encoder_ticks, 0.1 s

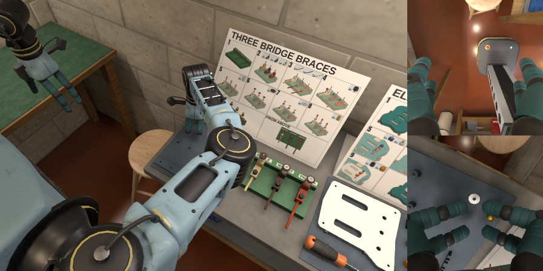R joints 73 12 -89 60 77 -80 24, 551 -57 862, -1 0 -100, 91 42 -1, 15, tips 19 -16 109, 19 15 109, -19 16 109, -19 -15 109. L joints -7 127 13 140 -62 65 -39, 318 251 1047, 0 0 -100, 0 -100 0, 112, tips 19 66 131, 19 -66 131, -19 -66 131, -19 66 131. Torso joints 731. Base. Camera 93 -344 1553, 51 29 -81, 52 -86 2
2883,2181,1041,2726,2923,1133,2325,15,19,-16,109,19,15,109,-19,16,109,-19,-15,109,1970,3487,2195,3646,1340,2792,1602,112,19,66,131,19,-66,131,-19,-66,131,-19,66,131,731,0,0,2048

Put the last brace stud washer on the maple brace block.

2877,2180,1039,2722,2919,1140,2323,15,19,-16,109,19,15,109,-19,15,109,-19,-16,109,1970,3487,2195,3646,1340,2792,1602,112,19,66,131,19,-66,131,-19,-66,131,-19,66,131,731,0,0,2048
